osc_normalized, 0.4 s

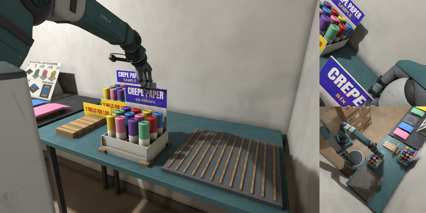R 327 -621 224, 2 -6 -100, 38 -92 6, 0, tips 14 41 124, 20 53 124, 5 53 125. Base. Camera -323 -84 432, 68 -66 -32, -69 -72 0

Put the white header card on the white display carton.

[0.002, 0.004, -0.035, 0.000, 0.000, 0.000, 1.00, 0.007, 0.000, 0.000, 0.000, 0.000, 0.000, 0.000, 0.000, 0.000, 0.000, 0.000, 0.000]
